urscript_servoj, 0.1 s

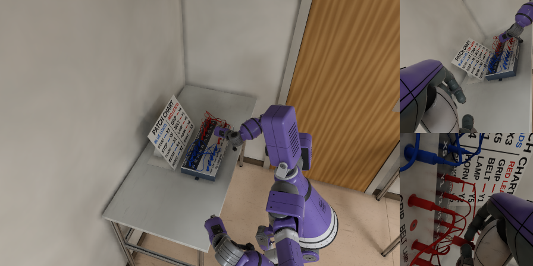R joints 100 75 -100 120 2 -82 32, 505 -451 139, 17 -89 -42, 98 19 0, 1, tips 18 34 106, 19 56 108, 6 45 64, -10 43 57. L joints 103 112 -41 106 145 -86 -40, 288 381 415, 16 -22 -96, -59 76 -27, 10, tips 18 -29 106, 18 -65 107, 6 -43 75, -10 -40 66. Torso joints 440. Base. Camera 158 894 1466, 25 -67 -70, -94 -34 -1
servoj([1.7535, 1.3003, -1.7415, 2.0876, 0.0351, -1.4245, 0.5591]) # right
rq_move(252) # right
set_thumb([0.018, 0.034, 0.106]) # right
set_index([0.019, 0.056, 0.108]) # right
set_middle([0.006, 0.045, 0.064]) # right
set_ring([-0.010, 0.043, 0.057]) # right
servoj([1.7912, 1.9462, -0.7207, 1.8462, 2.5357, -1.4962, -0.7031]) # left
rq_move(228) # left
set_thumb([0.018, -0.029, 0.106]) # left
set_index([0.018, -0.065, 0.107]) # left
set_middle([0.006, -0.043, 0.075]) # left
set_ring([-0.010, -0.040, 0.066]) # left
set_torso([0.440])
set_base([0.000, 0.000, 0.0000])

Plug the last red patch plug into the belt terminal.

servoj([1.7205, 1.2834, -1.7524, 2.0629, 0.0045, -1.4173, 0.5934]) # right
rq_move(255) # right
set_thumb([0.018, 0.038, 0.104]) # right
set_index([0.020, 0.052, 0.105]) # right
set_middle([0.007, 0.045, 0.064]) # right
set_ring([-0.010, 0.043, 0.056]) # right
set_thumb([0.017, -0.029, 0.106]) # left
set_index([0.017, -0.065, 0.107]) # left
set_middle([0.006, -0.044, 0.074]) # left
set_ring([-0.010, -0.041, 0.065]) # left
